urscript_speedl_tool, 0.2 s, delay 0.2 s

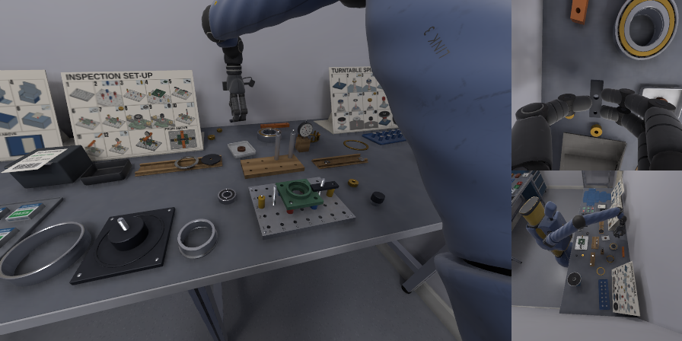R -83 241 758, 0 100 1, 35 1 -94, 12, tips 0 -19 159, 15 16 160, -15 16 161. Base. Head -3 34. Camera 315, 0 56 83, 100 0 0

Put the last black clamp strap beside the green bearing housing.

speedl(in_tool([-0.014, 0.136, -0.013, 0.00, 0.00, 0.02]), a=5)
rq_move(255)
set_thumb([0.000, 0.000, 0.000])
set_index([0.000, 0.000, 0.000])
set_middle([0.000, 0.000, 0.000])
set_base([0.000, 0.000, 0.00])
set_head([0.00, 0.00])
